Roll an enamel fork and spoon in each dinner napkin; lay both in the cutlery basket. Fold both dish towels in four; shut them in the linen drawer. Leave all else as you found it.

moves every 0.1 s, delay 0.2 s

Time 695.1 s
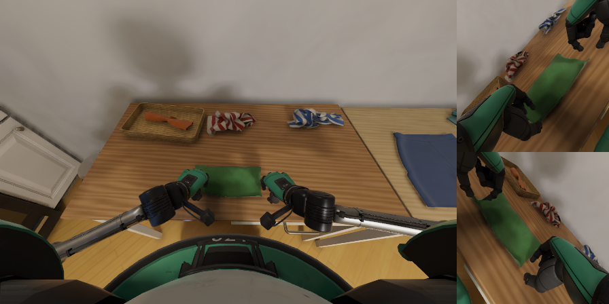C555 R537629299499600506465494593013t515527624i515567625m506543574r490540566l479540559e626562250 L481628301501600506464506407014t515474625i516432625m507456574r490460566l479461560e395584235 E500552

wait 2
Lt500501500i499499501m500500501
Lt500509501i500489502m499499511r500500504l500500501
Lt500523502i501478502m498491532r499499525l501503513
Lt500532500i504469499m497462547r497474550l499491537
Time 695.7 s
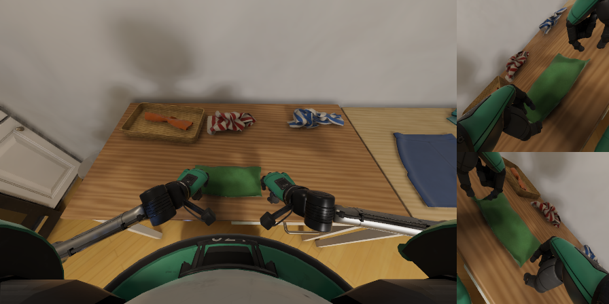C555 R537629299499600506465494593013t515527624i515567625m506543574r490540566l479540559e626562250 L481628301501600507465506407014t515474625i515432626m507457574r490460566l479461560e396585235 E500552

Lt500530497i504473497m497441538r497446550l495459546
Li505484496m499447518r498437529l492433527
Lm501472503r500463508l491445506
Lm501490499r501484498l498473494
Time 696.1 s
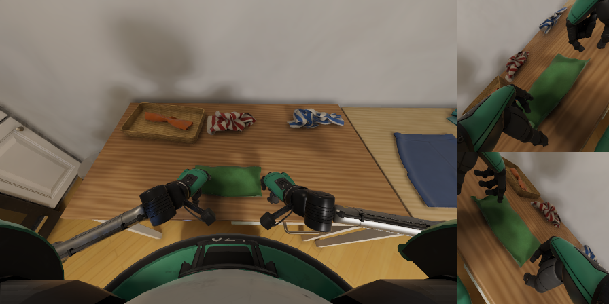C555 R537629299499600506465494593013t515527624i515567625m506543574r490540566l479540559e626562250 L481628301501600507465506407077t515504625i518401626m503424623r488438615l478452598e396585236 E500552

Lr500492499l500492496
L502500502500499500500t500495502i500503500m500505500r500502499l502507503
L506500506500497500500t500489502i500508500m500512500r500510500l501506503
L508500509499496500500t500489501i500508499m500512500r500511500
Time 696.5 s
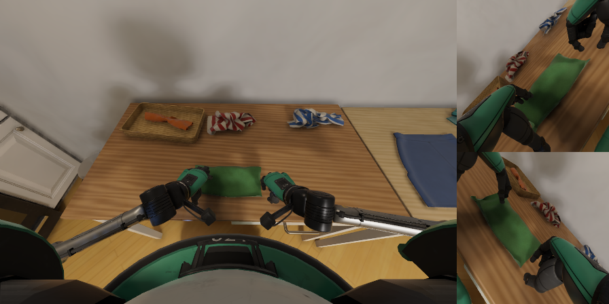C555 R537629299499600506465494593013t515527624i515567625m506543574r490540566l479540559e626562250 L481628301501600507465506407096t515512623i521398626m504394625r488397622l471398603e396585235 E500552

L509500510499495500500t500497501i500497499m500499500r500502500l500500501
L509501510500495500500t500493501i500498500m500499500r500501500l500501501
L510501509500495500500t500501500i500502500m500503500r500501500
L509502509500496500500t500497499i500502500m500504500l500503501
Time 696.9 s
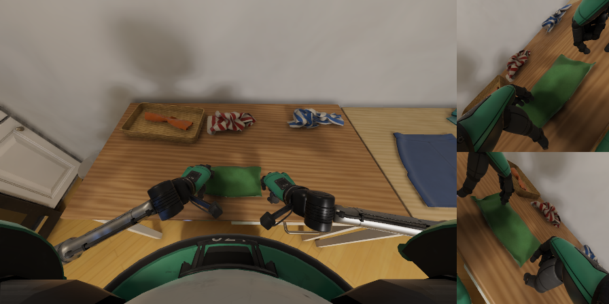C555 R537629299499600506465494593013t515527624i515567625m506543574r490540566l479540559e626562250 L484628304500600506470506405082t515503625i521406626m504405625r488406622l472403606e401589237 E500552

L509501510500496500500t500502499i500501499m500504500
L509501510500495500500t500499499i500501499
L510500509499495499500t500501500i500499500m500501500
L510500510500496499500t500492501i500503501m500503500e514507510
